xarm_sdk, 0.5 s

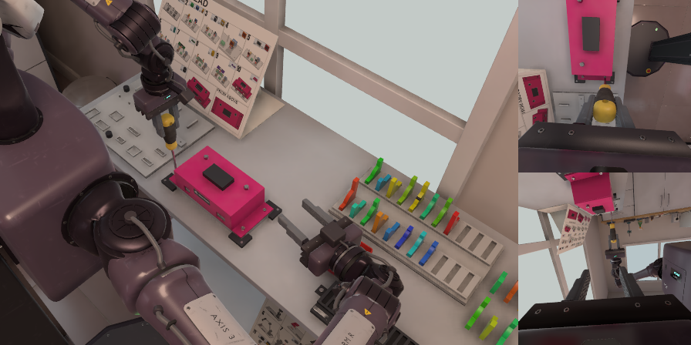R 374 -268 237, 14 99 -6, -99 14 4, 50. L 377 121 198, 0 -1 -100, -100 5 0, 31. Base. Camera -76 -599 1038, 46 44 -77, 69 -73 0
right.set_servo_cartesian([373.8, -268.5, 237.2, 142.4, 85.9, -135.6])
right.set_gripper_position(388)
left.set_servo_cartesian([377.0, 121.0, 198.0, -180.0, -0.3, -92.7])
left.set_gripper_position(239)
base.move(0.0, 0.0, 0.0)

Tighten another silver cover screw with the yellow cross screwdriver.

right.set_servo_cartesian([374.0, -269.1, 236.8, 141.8, 85.9, -136.2])
left.set_servo_cartesian([374.4, 121.8, 197.8, -180.0, 0.0, -28.3])
left.set_gripper_position(1)
